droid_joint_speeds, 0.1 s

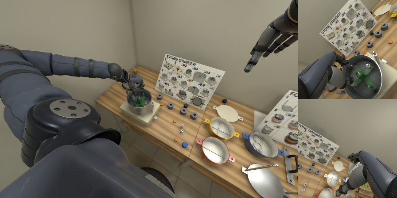R joints 105 15 -72 91 -111 101 -110, 549 2 517, 0 0 -100, 100 0 0, 96, tips 15 -12 123, 21 106 124, 4 106 125, -13 107 122, -28 104 102. L joints 48 96 -73 123 55 -35 39, 421 402 201, 0 0 -100, -99 12 0, 29, tips 15 -25 125, 23 -69 126, 6 -69 126, -10 -41 66, -21 -39 59. Torso joints 804. Base. Head 40 52. Camera 107 49 709, 48 40 -78, 64 -77 0

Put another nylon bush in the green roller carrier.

[0.00, 0.01, 0.00, 0.02, 0.00, 0.01, 0.01, 0.00, 0.000, 0.000, 0.000, 0.000, 0.000, 0.000, 0.000, 0.000, 0.000, 0.000, 0.000, 0.000, 0.000, 0.000, 0.000, 0.02, -0.35, 0.14, 0.06, 0.15, -0.18, -0.46, 0.70, 0.000, 0.000, 0.000, 0.000, 0.000, 0.000, 0.000, 0.000, 0.000, 0.000, 0.000, 0.000, 0.000, 0.000, 0.000, 0.000, 0.000, 0.000, 0.00, 0.00, 0.00]
